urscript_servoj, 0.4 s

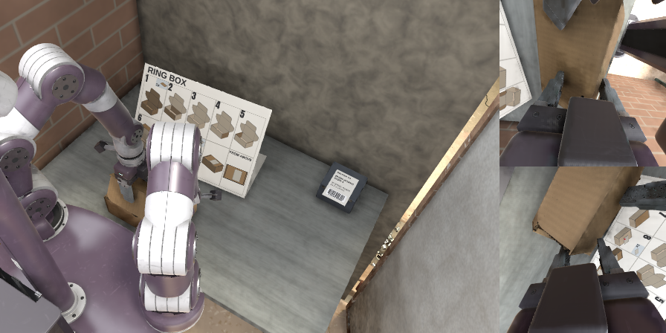R joints -29 0 52 118 -27 -19 -83, 332 -3 991, 33 35 -88, 57 67 47, 54. L joints -15 2 39 119 10 22 -84, 303 108 1007, -4 -5 -100, -100 0 4, 69. Torso joints 795. Base. Camera -202 -430 2056, 56 24 -79, 49 -87 9
servoj([-0.4981, -0.0067, 0.9087, 2.0628, -0.4714, -0.3312, -1.4450]) # right
rq_move(108) # right
servoj([-0.2647, 0.0377, 0.6835, 2.0762, 0.1743, 0.3758, -1.4652]) # left
rq_move(67) # left
set_torso([0.795])
set_base([0.000, 0.000, 0.0000])

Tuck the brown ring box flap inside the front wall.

servoj([-0.4977, -0.0058, 0.9075, 2.0626, -0.4728, -0.3306, -1.4438]) # right
servoj([-0.2798, 0.0111, 0.7060, 2.1065, 0.1644, 0.2852, -1.4448]) # left
rq_move(85) # left
